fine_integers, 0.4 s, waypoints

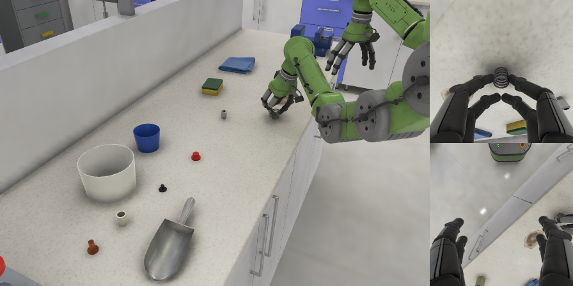R 667 -105 174, 0 0 -100, 0 100 0, 126, tips 18 -74 147, 18 74 147, -18 74 147, -18 -74 147. L 717 142 30, 34 7 -94, -19 98 0, 20, tips 18 18 146, 18 -19 146, -18 -8 142, -18 8 142. Camera -265 704 630, 78 -28 -56, -33 -94 1
66677,-10497,17442,7,-31400,5,12610,1842,-7384,14667,1842,7367,14672,-1842,7366,14673,-1842,-7366,14673,71669,14155,2991,-2618,27781,503,2024,1844,1751,14636,1842,-1873,14641,-1842,-803,14246,-1842,802,14246

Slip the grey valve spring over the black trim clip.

66660,-10487,17438,8,-31411,4,12610,1842,-7381,14669,1842,7362,14675,-1842,7362,14675,-1842,-7362,14675,71542,14353,4910,-2618,27776,506,553,1844,776,14327,1842,-492,14169,-1842,-729,14225,-1842,728,14225
